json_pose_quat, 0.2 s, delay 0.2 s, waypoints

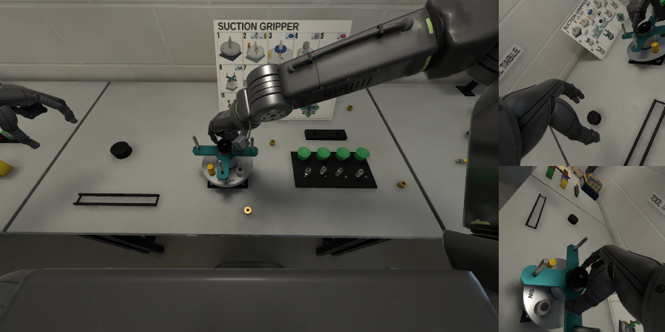R 415 59 131, 0 1 -100, 51 86 0, 42, tips 10 -1 103, 13 70 105, 5 36 62, -8 34 53, -18 33 47. L 382 397 222, 0 0 -100, -91 42 0, 64, tips 12 -1 105, 20 -78 105, 5 -78 105, -9 -34 56, -18 -33 50. Base. Head 0 57. Camera 123 0 493, 54 0 -84, 0 -100 0
{"right": {"position": [0.415, 0.059, 0.131], "rotation": [0.002, -0.263, -0.965, -0.003], "gripper": 0.042, "thumb": [0.010, -0.001, 0.103], "index": [0.013, 0.070, 0.105], "middle": [0.005, 0.036, 0.062], "ring": [-0.008, 0.034, 0.053], "little": [-0.018, 0.033, 0.047]}, "left": {"position": [0.382, 0.397, 0.222], "rotation": [0.001, 0.537, -0.843, -0.001], "gripper": 0.064, "thumb": [0.012, -0.001, 0.105], "index": [0.020, -0.078, 0.105], "middle": [0.005, -0.078, 0.105], "ring": [-0.009, -0.034, 0.056], "little": [-0.018, -0.033, 0.050]}, "base": [0.000, 0.000, 0.000], "head": [0.001, 0.999]}

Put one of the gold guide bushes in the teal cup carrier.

{"right": {"position": [0.415, 0.062, 0.132], "rotation": [-0.001, -0.267, -0.964, -0.002], "gripper": 0.033, "thumb": [0.012, 0.008, 0.104], "index": [0.013, 0.069, 0.105], "ring": [-0.008, 0.034, 0.055], "little": [-0.018, 0.033, 0.049]}, "left": {"position": [0.381, 0.400, 0.221], "rotation": [0.001, 0.538, -0.843, 0.000], "gripper": 0.065, "index": [0.019, -0.078, 0.105]}, "base": [0.000, 0.001, 0.002], "head": [-0.007, 0.996]}
